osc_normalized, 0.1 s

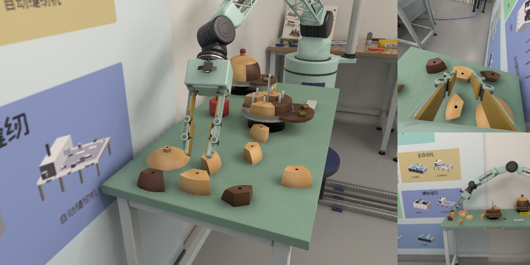R 1155 -499 101, 64 -9 -76, -14 -99 -1, 45. Base. Camera 1923 -397 512, -90 -12 -43, -12 99 -2

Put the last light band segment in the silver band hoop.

[0.093, -0.014, -0.020, 0.001, -0.013, -0.041, 0.12, 0.000, 0.000, 0.000]
